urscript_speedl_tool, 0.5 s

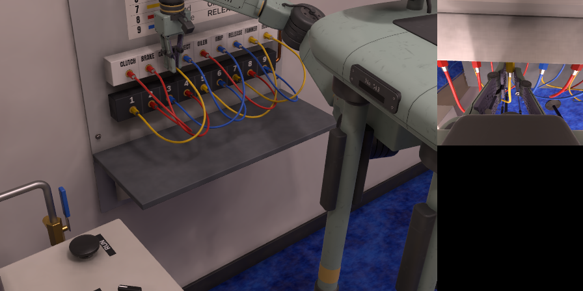R -127 590 1380, -2 100 3, 79 0 61, 14. Base. Camera 1637, 0 53 85, 100 1 0

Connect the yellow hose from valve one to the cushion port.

speedl(in_tool([0.020, 0.000, 0.000, 0.00, 0.01, -0.01]), a=5)
rq_move(255)
set_base([0.000, 0.000, 0.000])
